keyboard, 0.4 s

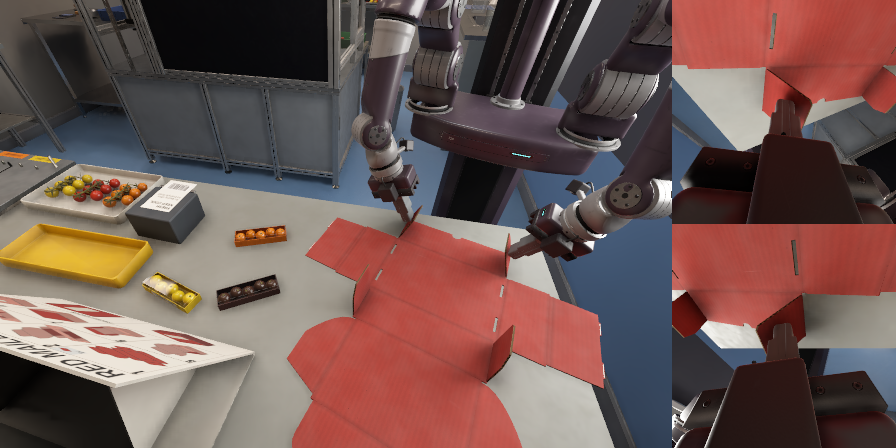R 170 466 542, 45 89 -7, -79 43 44, 0. L 378 465 426, -29 89 35, -79 -42 45, 0. Base. Camera 527, 0 68 74, 100 0 0

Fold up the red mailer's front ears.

R> d22 f32 s11 i4 e2 j16 L> a21 f33 w13 k12 q1 l11
